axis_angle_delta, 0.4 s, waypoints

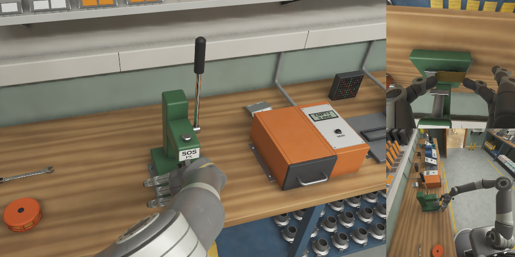R 522 407 83, 1 61 -79, -100 0 -1, 54, tips 0 -40 164, 30 100 174, 0 37 166, -30 100 174. Camera 323 -262 926, 24 71 -66, 96 -29 4

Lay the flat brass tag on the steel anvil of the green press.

position: 0.6 -0.1 -0.1; rotation: 0.67 -0.19 -0.72 0.5; gripper: 3.9; thumb: 0.0 0.3 0.0; index: 0.0 0.0 0.0; middle: 0.0 -0.4 -0.1; ring: 0.0 0.0 0.0
